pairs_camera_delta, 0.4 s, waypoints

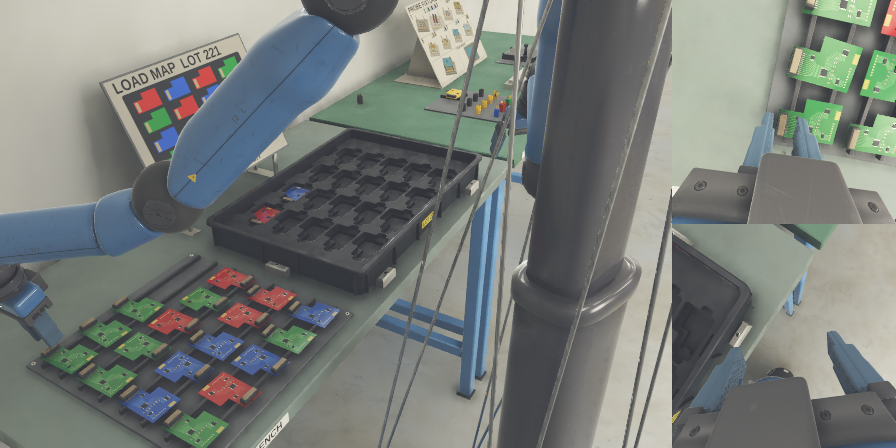R 419 -178 1463, -4 56 83, 98 -14 14, 94. L -487 185 1056, 18 71 68, 86 23 -46, 25. Base. Camera 729, -4 -86 -51

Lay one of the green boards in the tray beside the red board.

R: position x=+0 y=+0 z=+0 | L: position x=+0 y=+17 z=+11 rotation rx=-0.5 ry=+0.3 rz=+0.4 | base forward=+0 left=+0 turn_left=+0.0
